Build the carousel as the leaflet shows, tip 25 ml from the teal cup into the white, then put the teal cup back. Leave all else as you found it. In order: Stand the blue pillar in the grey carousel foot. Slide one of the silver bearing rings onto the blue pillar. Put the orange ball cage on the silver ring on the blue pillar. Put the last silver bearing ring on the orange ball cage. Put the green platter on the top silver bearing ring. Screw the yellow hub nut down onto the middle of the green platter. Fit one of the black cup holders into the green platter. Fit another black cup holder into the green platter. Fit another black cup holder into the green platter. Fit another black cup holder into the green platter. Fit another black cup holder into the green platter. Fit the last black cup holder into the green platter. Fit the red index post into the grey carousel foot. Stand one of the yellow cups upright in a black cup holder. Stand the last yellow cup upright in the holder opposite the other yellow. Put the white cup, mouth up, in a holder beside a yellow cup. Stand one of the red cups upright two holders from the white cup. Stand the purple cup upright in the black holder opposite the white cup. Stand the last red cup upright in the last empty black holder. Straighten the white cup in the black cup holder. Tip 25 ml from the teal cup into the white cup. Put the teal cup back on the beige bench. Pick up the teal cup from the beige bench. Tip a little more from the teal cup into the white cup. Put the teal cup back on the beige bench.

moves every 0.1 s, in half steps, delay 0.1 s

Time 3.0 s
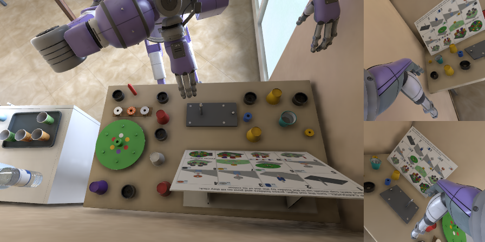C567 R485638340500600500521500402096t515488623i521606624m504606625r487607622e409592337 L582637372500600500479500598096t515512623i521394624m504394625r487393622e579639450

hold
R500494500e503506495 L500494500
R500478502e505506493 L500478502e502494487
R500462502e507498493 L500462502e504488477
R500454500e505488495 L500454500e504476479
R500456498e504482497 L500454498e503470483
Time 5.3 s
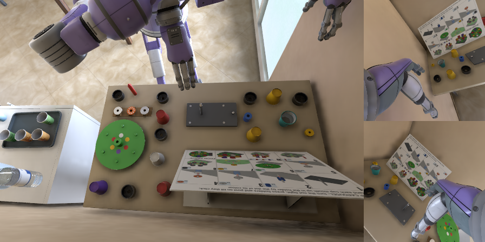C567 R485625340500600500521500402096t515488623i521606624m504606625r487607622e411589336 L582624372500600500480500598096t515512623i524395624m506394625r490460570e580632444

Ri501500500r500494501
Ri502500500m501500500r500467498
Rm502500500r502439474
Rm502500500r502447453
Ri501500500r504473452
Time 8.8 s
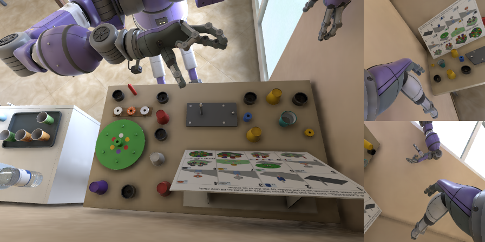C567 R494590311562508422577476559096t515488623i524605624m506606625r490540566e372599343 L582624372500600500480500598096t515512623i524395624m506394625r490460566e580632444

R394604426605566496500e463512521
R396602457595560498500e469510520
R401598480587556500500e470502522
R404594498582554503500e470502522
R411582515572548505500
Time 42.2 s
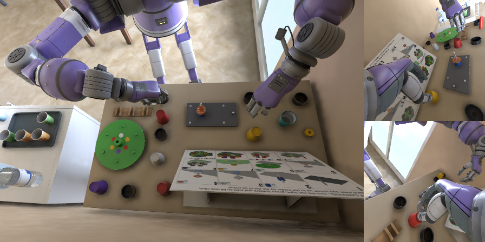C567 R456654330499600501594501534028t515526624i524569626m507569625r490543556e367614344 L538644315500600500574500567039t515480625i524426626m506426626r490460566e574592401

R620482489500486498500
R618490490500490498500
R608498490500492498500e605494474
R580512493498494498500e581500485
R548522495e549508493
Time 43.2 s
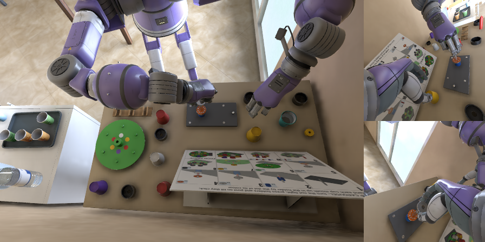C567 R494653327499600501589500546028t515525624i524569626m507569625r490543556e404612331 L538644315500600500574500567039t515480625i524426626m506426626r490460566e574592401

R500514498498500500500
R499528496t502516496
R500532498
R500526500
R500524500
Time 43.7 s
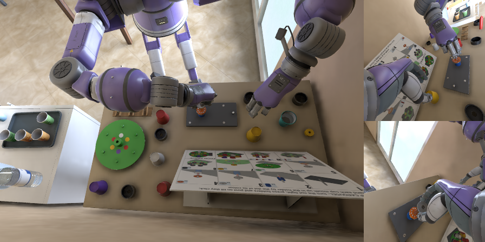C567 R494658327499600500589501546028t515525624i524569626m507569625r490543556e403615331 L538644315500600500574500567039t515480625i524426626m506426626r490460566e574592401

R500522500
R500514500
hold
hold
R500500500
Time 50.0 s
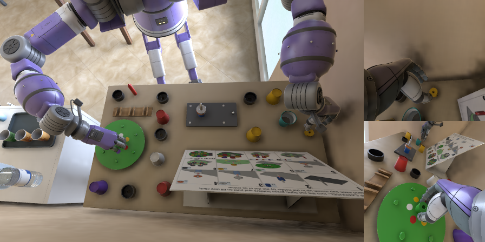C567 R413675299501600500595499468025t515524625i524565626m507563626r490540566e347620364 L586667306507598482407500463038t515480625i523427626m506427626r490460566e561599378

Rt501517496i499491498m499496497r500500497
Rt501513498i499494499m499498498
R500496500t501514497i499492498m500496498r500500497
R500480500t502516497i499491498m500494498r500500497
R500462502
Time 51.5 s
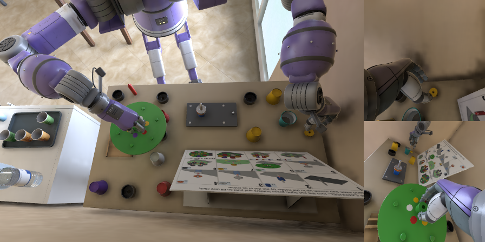C567 R443652309501600500586499448021t514526625i525563626m506562625r490543556e357610353 L586667306507598482407500463038t515480625i523427626m506427626r490460566e561599377

R596474533500528500500e566470449
R598478532500528498500
R596480533500528498500
R596482533500526500500
R596486533500520500500e600470461
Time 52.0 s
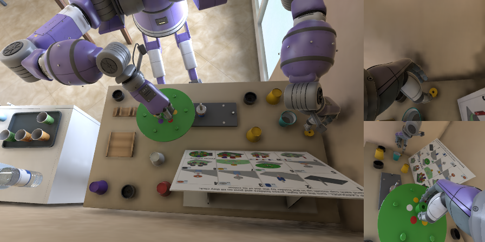C567 R466647317500600499572499430021t514526625i525563626m506562625r490543556e373604341 L586667306507598482407500463038t515480625i523427626m506427626r490460566e561598377

R593490531500516498500e602472470
R583498529500514498500t504521494
R572506525500510500500
R550516517500506500500
R528520509500504500500
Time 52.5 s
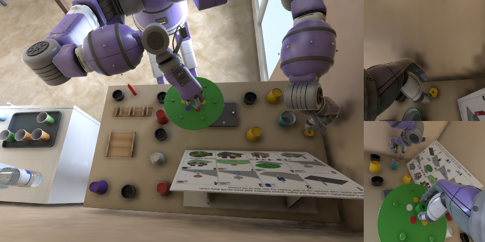C567 R491646326500600499560499420021t515526625i525563626m506562625r490543556e402599333 L586667306507598482407500463038t515480625i523427626m506427626r490460566e561599377

R511514504
hold
hold
Ri497486495m500493497
hold
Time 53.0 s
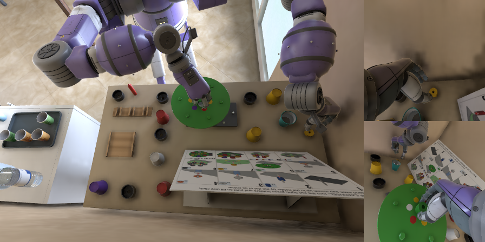C567 R493648326500600499559499419021t515526625i525563626m506562625r490543556e404600333 L586667306507598482407500463038t515480625i523427626m506427626r490460566e561599377

hold
R502512500503502495500
R502522500507502493500
R500524500507500495500
R500520498
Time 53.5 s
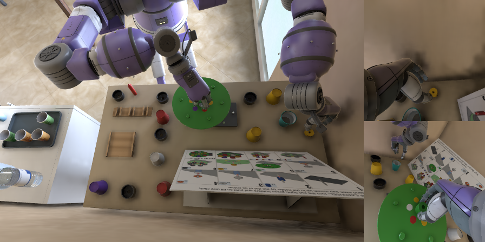C567 R494651326503600501558499419021t515526625i524563626m506562625r490543556e403603332 L586667306507598482407500463038t515480625i523427626m506427626r490460566e561599377

R500520500500500498500
R500518500e500504500
R500518500
R500516500
R500512502
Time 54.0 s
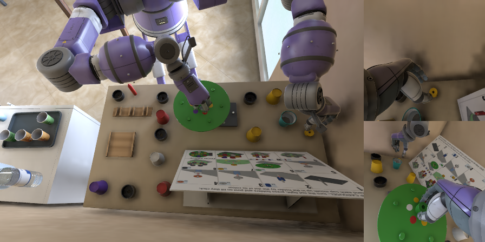C567 R494656326505600502558499419021t515526625i524563626m506562625r490543556e402606332 L586667306507598482407500463038t515480625i523427626m506427626r490460566e561598377

hold
hold
hold
R502504502t502521494m500494498
R500504502
R498504502
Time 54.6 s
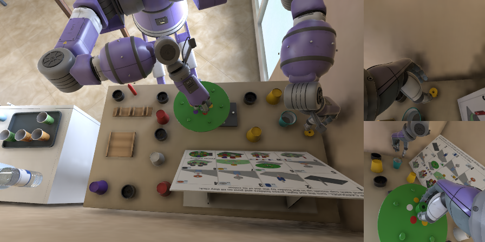C567 R494657326505600502558499419021t515526625i524563626m506562625r490543556e402606332 L586667306507598482407500463038t515480625i523427626m506427626r490460566e561598377

R496504501
hold
R498504498
R499504496
R502504498
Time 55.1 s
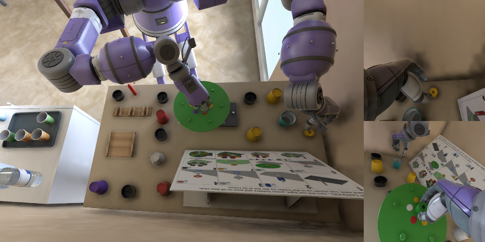C567 R494656326505600502559499419021t515526625i524563626m506562625r490543556e402606332 L586667306507598482407500463038t515480625i523427626m506427626r490460566e561598377

hold
R500506500
hold
R498506502
hold
R500506500
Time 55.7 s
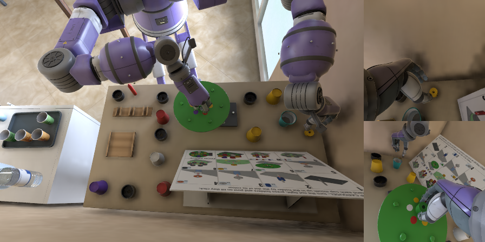C567 R494657326505600502558499419021t514526625i524563626m506562625r490543556e402606332 L586667306507598482407500463038t515480625i523427626m506427626r490460566e561598377

hold
hold
R500506502
R501504504
R499504504
R496504503
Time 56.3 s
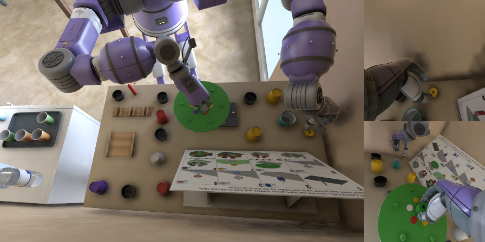C567 R494657326505600502558499419021t514526625i524563626m506562625r490543556e402606332 L586667306507598482407500463038t515480625i523427626m506427626r490460566e561598377

R496504499t504521494i497486495m500494498
R497504496
R499504496
R503502495
R506498499
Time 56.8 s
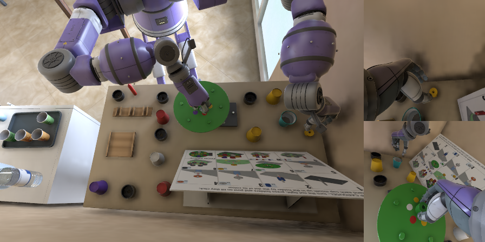C567 R494657326505600503558499419022t515526625i523563626m506562625r490543556e401607332 L586667306507598482407500463038t515480625i523427626m506427626r490460566e561598377

R506498501
R502500500
R500500500
R500500500
R500500500
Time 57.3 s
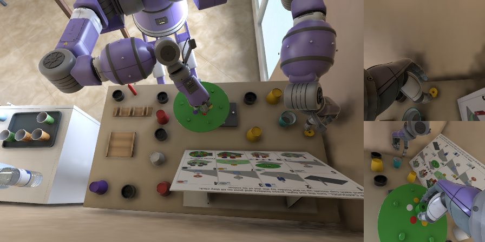C567 R494657326505600503558499419022t515526625i523563626m506562625r490543556e402607332 L586667306507598482407500463038t515480625i523427626m506427626r490460566e561598377

hold
hold
R500516500
R500530500
R502532500
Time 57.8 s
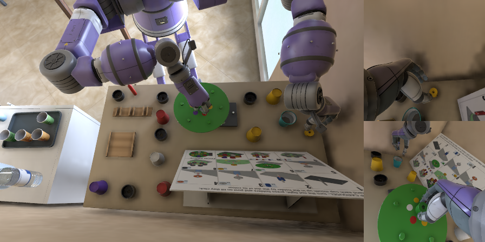C567 R494660326505600503558499419022t515526625i523563626m506562625r490543556e402608332 L586667306507598482407500463038t515480625i523427626m506427626r490460566e561598377

R502522500
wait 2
R500500500
hold
Rt502516496i499489497m500496499 L500504500
R502502500t501505499i500496499m500499500 L504522497500498500500
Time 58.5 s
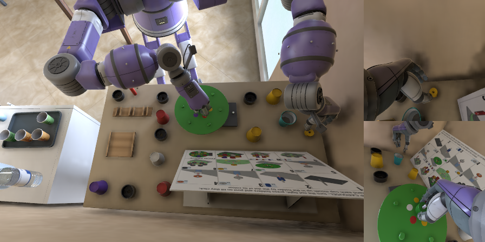C567 R494664326505600503558499419022t515526625i523563626m506562625r490543556e402611332 L586667306507598482407500463038t515480625i523427626m506427626r490460566e561598377

R502502500500502500500t500499500i500501500m500501500 L505542495
Rt500499500i499501500m500501500e502494500 L505546493500498500500
R500502500500502500500t500499500i499502500m500502500 L503542493
Rt500499500i500503500m500503500 L503532495
R500496500500502500500t500496500i500507500m500507500r500499502 L501526496
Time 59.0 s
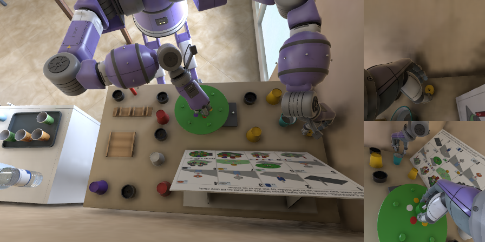C567 R494664326505600502557499418026t515523625i523565626m506564625r490543556e402610332 L587676305507598483408500462038t515480625i523427626m506427626r490460566e560604374

R500476500500500500500t501492500i500509500m500510500r500499505 L502518498
R500458500500496500500t500496500i500507500r500498506 L502512498
R500452500r500499506
R500458500t500501500r500499505
R500476500
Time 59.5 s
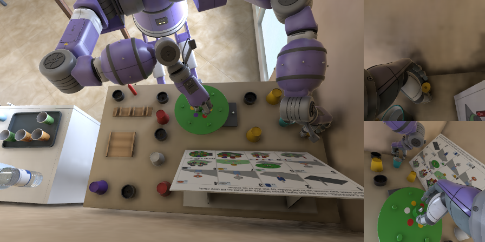C567 R494657326505600502558499419042t515517625i523575626m506574625r490540562e402607332 L588680304507598482408500462038t515480625i523427626m506427625r490460566e559606373

hold
R500500498r500500501 Lm501499500
hold
hold
hold
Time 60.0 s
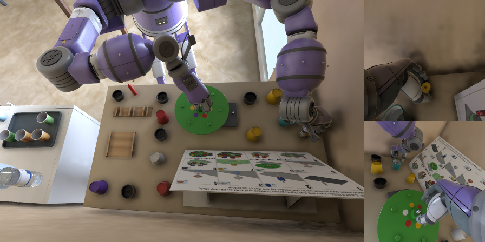C567 R494654326505600502558499419042t515518625i523575626m506574625r490540566e402605332 L588680304507598482408500462038t515480625i523427626m507427625r490460566e559606373

Lt500494500i500506500m500505500
L500502500500502500500
Lt500494500i500507500m499505500
Lt500495500i500507500m499505501
Lt500495500i500507500m500505501
Lt500500499i500502499m500505500
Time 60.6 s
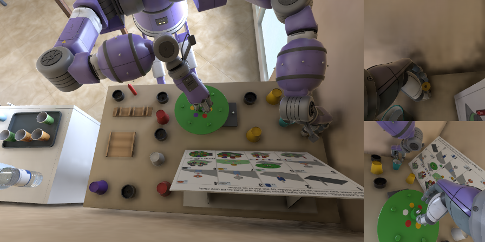C567 R494654326505600502558499419042t515518625i523575626m506574625r490540566e402605332 L588680304507598482407500462023t515473625i524435626m506434626r490460566e559606373

Lt500500499m500506499
Lm500503499
Lt500490498i499506499
Lt501483496i499509498m500504498r500500497
R498498498t500499500i501502500m500502500 L500498500t502479494i499511497m499507497
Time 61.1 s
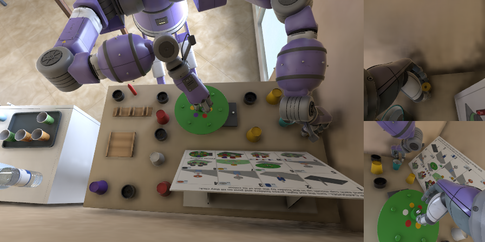C567 R494654326505600502558499419042t515518625i523575626m506574625r490540566e402605332 L588680304507598482407500463021t515473624i524437626m507436625r490460565e559606373

R484496491502500498500t500493500i501507500m500508500e480494504 L500482500t502481495r500500497
R464494482503500495500t500488500i500512500m500513500 L496464499500502500500r500500497
R439502471507502493500t500487500i500513500m500513500 L472454491500510500500t501488497i498508498m500506498
R422514462510504488500 L446454484500518500500r500500497e503482506
R408526454513504483500 L420456485500526500500r500499497e503480507
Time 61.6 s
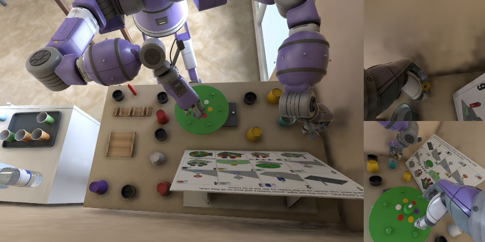C567 R485654322509599506558500418068t515506625i524589626m507589626r490540566e393606334 L584673303506598482406500467020t515472624i524437626m506436625r490459560e559602374

R404532453516504479500 L403460492500534500500t501487497e505472513
R401534452516506477500m500501500 L393462502500544500500t501485496i498509497m500507497r500499498
R406532453514506477500 L394466510500550500500t502483495i498510497r500499498
R412534456513504481500e425520555 L401474517500554500500t502482495m500508497
R421530460510504486500 L408478520502556502500r500499499
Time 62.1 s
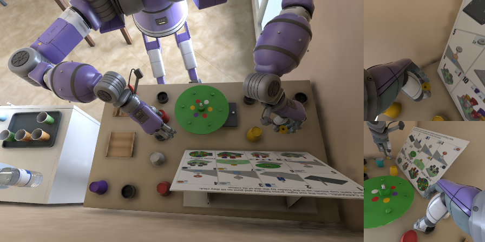C567 R460662310529594518554500416073t515503625i524590626m507591626r490540566e364617346 L557663303500598481400501505020t515472624i524437626m506436625r490458556e561595378

R439522469506502491500 L412480521502556502500i498510497
R460518481 L415480522500558502500
R480510490502500498500 L417482526500558502500
L416484528500558502500
L410482531500558502500t501485496i499509497m500506498e510492519
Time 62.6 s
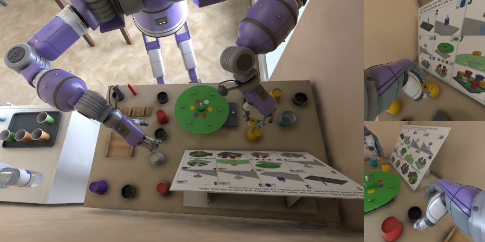C567 R448667304535591522553500415073t515503625i524590626m507591626r490540566e355619354 L533658309490598484417501555020t515472624i524437626m506436625r490457556e564589385

L405482536502554502500t501486496m500505498e506494511
R500500500 L402482541500550500500t501485496m500506498
L400482543500546500500t501483495i498510497m500507497
L402484543500538502500t502482495
L414486541502528502500m500508497
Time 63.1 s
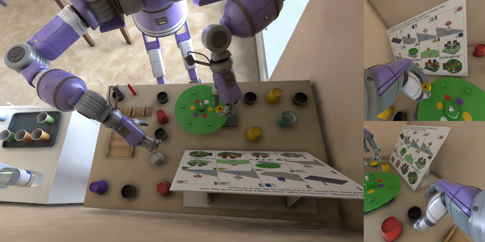C567 R448667304535591522553500415073t515503625i524590626m507591626r490540566e355619354 L507653320484598490451501587020t515472624i524438626m506436625r490457556e564586387

L435490533502518502500t502485496i498509497m500506498
L454494525500512502500t501486496i498508497
L476496513t501487497i498508498m500505499
L493498503500502500500m500505498
hold
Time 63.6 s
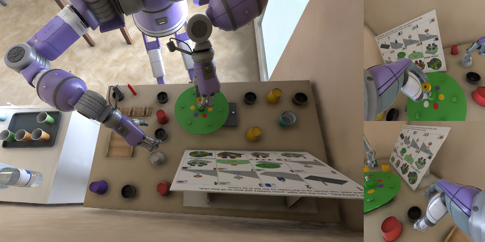C567 R448667304535591522553500415073t515503625i524590626m507591626r490540566e355619354 L494651327483598493462500593020t515472624i524437626m506436625r490457556e559581384

hold
hold
L500514502502500498500
L498528502503500495500e495512485
L498528502e499522484
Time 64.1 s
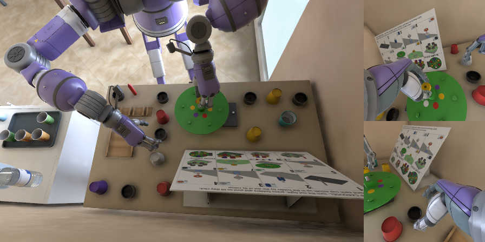C567 R448667304535591522553500415073t515503625i524590626m507591626r490540566e355619354 L494653327484598494462500593020t515472625i524437626m506436625r490457556e558582383

L500520500e504524489
L500516500e504524491
L500514500e505522493
Le501514496
hold
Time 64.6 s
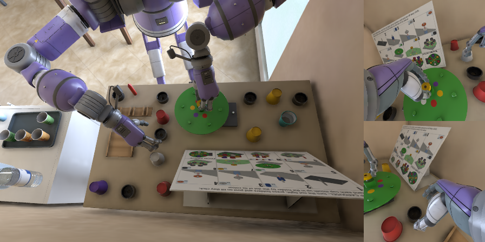C567 R448667304535591522553500415073t515503625i524590626m507591626r490540566e355619354 L494657327485599494462500593020t515472625i524437626m506436625r490457556e559588380

Lt502485496i499509497
Lt502484495m500506498
L500502500500504500500t502481494i498510496m500507497
L500502500500522500500
L500502500500544500500t502482495
L500502500500572500500t502487497i499508498m500505499
L500504500500590500500t502486496i498509497
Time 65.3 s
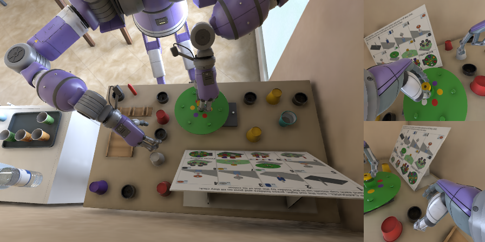C567 R448667304535591522553500415073t515503625i524590626m507591626r490540566e355619354 L494658327484599497478500598020t515471624i524437625m506436625r490457556e562589383

L500502500500586502500t501484495i498510497m500507498
L500502500500576502500t501483495i498512497m500508497
L500502498500570502500
L500502498498568502500
L500504498500568500500
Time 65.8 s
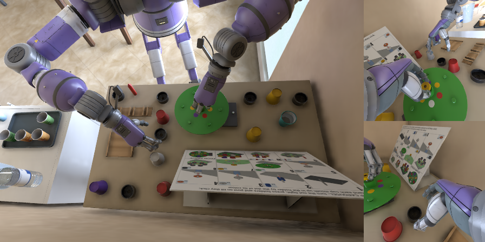C567 R448667304535591522553500415073t515503625i524590626m507591626r490540566e355619354 L494658327486599508550500587019t515471624i524437626m507436625r490457556e569591391

L498502500500570500500
L498502500500582500500
L498504500500596502500
L498502500502588502500
L498502500502570502500
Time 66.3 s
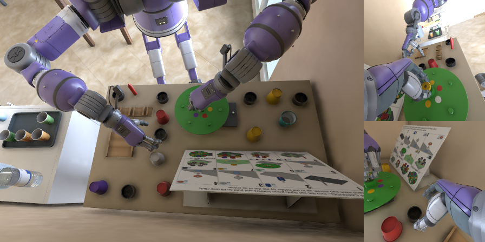C567 R448667304535591522553500415073t515503625i524590626m507591626r490540566e355619354 L494658327494599514594501533019t515471624i524437626m507436625r490457556e566602382

L498502502502540500500
L500502502500516500500
hold
hold
Lt501485496i498509497m499506498
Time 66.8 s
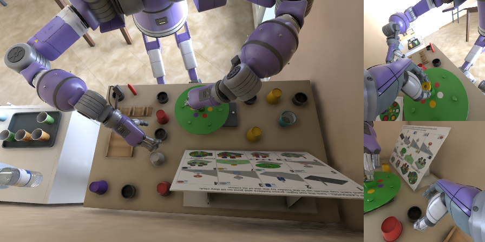C567 R448667304535591522553500415073t515503625i524590626m507591626r490540566e355619354 L494658327498599516600502500019t515471624i524437626m507436625r490457556e561605375

L500502502502502498500t500494499i499504499m500503500
Lt500501500i500499500m501500500
L500502502500502500500t500501500i500499500m501499500
L500502502500502500500t500501500i500498500m500498500
L500500500500498500500t500502500i500498500m500498500
L500500500496478499500t500504500i500495500m500496500
